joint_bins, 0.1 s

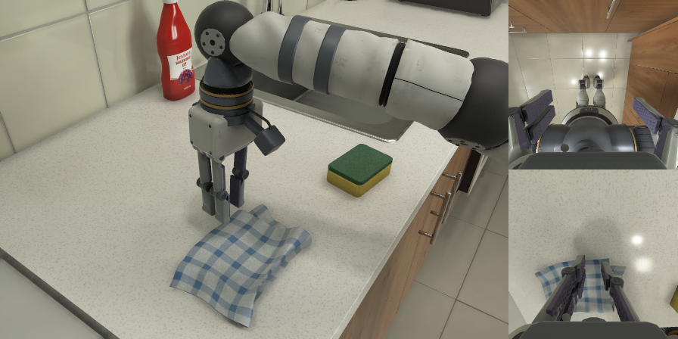R joints 151 28 -86 50 53 -94 20, 329 -637 53, 4 0 -100, -99 14 -4, 27. L joints 165 4 97 72 -41 -112 81, 280 -21 217, 0 0 -100, 0 -100 0, 120. Torso joints 371. Camera 699 -331 456, -66 -46 -59, -58 82 0

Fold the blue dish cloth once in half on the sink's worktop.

126 128 128 131 130 130 126 57 128 128 128 128 128 128 128 255 128
